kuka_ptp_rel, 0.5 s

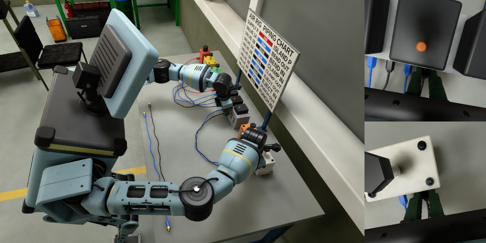R joints 124 22 -95 61 -94 78 -140, 696 -186 48, 24 0 -97, -1 -100 0, 14. L joints 119 17 -85 57 77 -83 40, 698 147 48, 24 1 -97, -1 -100 -1, 14. Torso joints 359. Base. Camera 287 -589 861, 16 66 -74, 97 -23 0

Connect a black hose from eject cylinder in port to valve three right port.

R: PTP_REL {A1 0.28, A2 1.24, A3 -0.12, A4 2.79, A5 -0.30, A6 0.12, A7 1.58}
R: GRIP(0.2)
L: PTP_REL {A1 0.00, A2 1.30, A3 0.04, A4 2.74, A5 -0.19, A6 -0.34, A7 1.41}
L: GRIP(0.0)
SET_base({forward 0.3, left 0.0, turn_left 0.01})
